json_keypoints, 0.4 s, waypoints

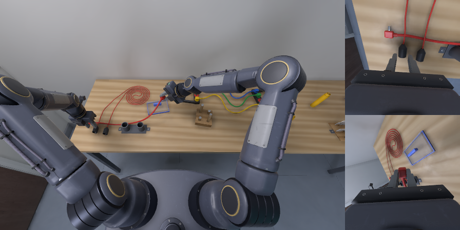R 560 57 178, 30 64 -71, -30 -64 -71, 21. L 434 472 65, 0 0 -100, 0 -100 0, 30. Base. Camera 44 3 786, 55 1 -84, 1 -100 0
{"right": {"points": [524.2, -19.5, 262.5, 566.4, 70.3, 192.1, 554.2, 44.2, 163.3]}, "left": {"points": [434.4, 472.0, 184.5, 434.1, 446.6, 64.6, 434.0, 497.1, 64.5]}, "base": [0.0, 0.0, 0.000]}

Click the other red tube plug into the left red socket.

{"right": {"points": [529.2, -56.5, 261.9, 568.3, 26.8, 184.3, 562.3, 14.0, 170.1]}, "left": {"points": [466.0, 464.0, 218.5, 465.6, 438.6, 98.6, 465.5, 489.0, 98.5]}}
